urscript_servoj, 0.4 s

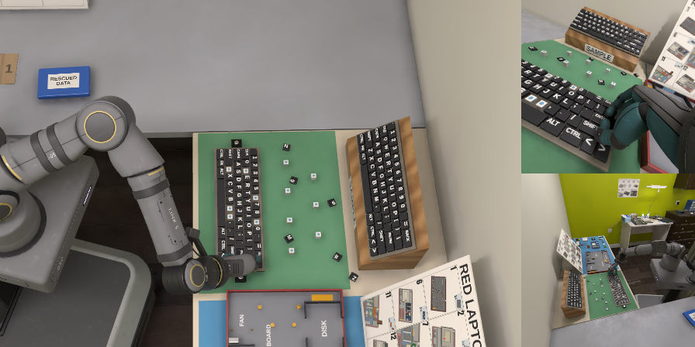R joints -43 65 -59 108 -61 -70 100, 524 75 15, -11 42 -90, 97 24 0, 2, tips 15 28 88, 16 47 88, 5 37 58. Torso joints 530. Base. Camera 634 -398 1443, -7 43 -90, 97 25 4
servoj([-0.7491, 1.1343, -1.0376, 1.8796, -1.0704, -1.2183, 1.7422])
rq_move(249)
set_thumb([0.015, 0.028, 0.088])
set_index([0.016, 0.047, 0.088])
set_middle([0.005, 0.037, 0.058])
set_torso([0.530])
set_base([0.000, 0.000, 0.0000])

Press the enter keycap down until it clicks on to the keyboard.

servoj([-0.7520, 1.1329, -1.0419, 1.8802, -1.0724, -1.2207, 1.7461])
rq_move(255)
set_thumb([0.015, 0.028, 0.091])
set_index([0.016, 0.045, 0.092])
set_middle([0.005, 0.037, 0.062])
